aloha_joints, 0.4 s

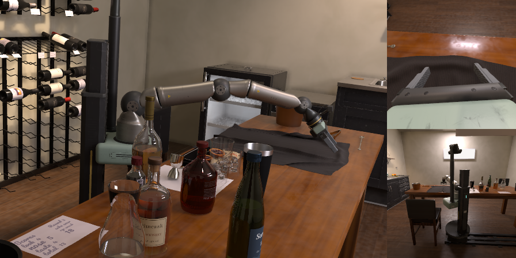R joints 5 70 -9 32 -4 35 18, 910 -145 817, 65 -24 -72, -34 -94 0, 110. Torso joints 370. Base. Camera 70 -2072 1331, 11 97 -24, 99 -10 8
[0.084, 1.225, -0.156, 0.554, -0.068, 0.619, 0.309, 1.00, 0.370, 0.000, 0.000, 0.000]

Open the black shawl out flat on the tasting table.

[0.065, 1.085, -0.088, 0.606, -0.016, 0.864, 0.288, 1.00, 0.370, 0.000, 0.000, 0.000]
